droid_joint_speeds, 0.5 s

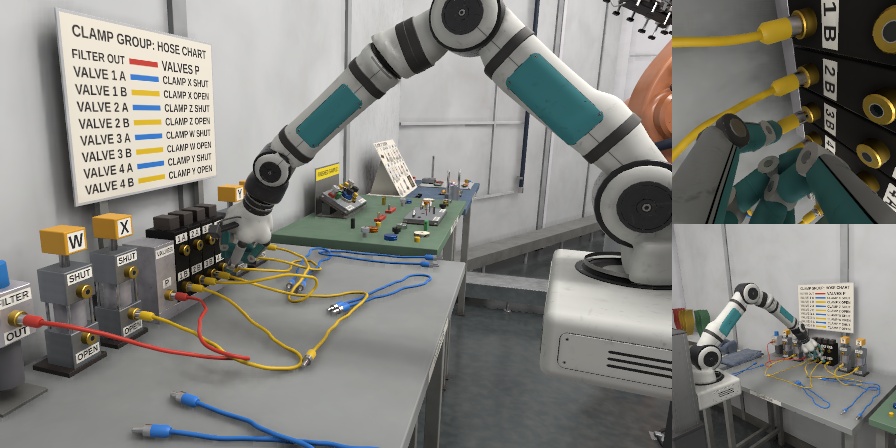R joints 0 38 92 -22 20 80, 777 -30 85, 52 -13 -85, 38 -85 36, 46, tips 0 -16 147, -20 7 93, 16 21 146, -30 41 158, 12 4 124. Torso joints 670. Base. Camera 159 806 393, 40 -89 -22, -91 -42 1

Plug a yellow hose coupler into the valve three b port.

[0.00, -0.01, 0.01, 0.00, 0.01, 0.00, 0.67, 0.000, 0.000, 0.000, 0.000, 0.000, 0.000, 0.000, 0.000, 0.000, -0.004, 0.006, -0.001, 0.000, 0.000, 0.000, 0.000, 0.000, 0.000, 0.000]
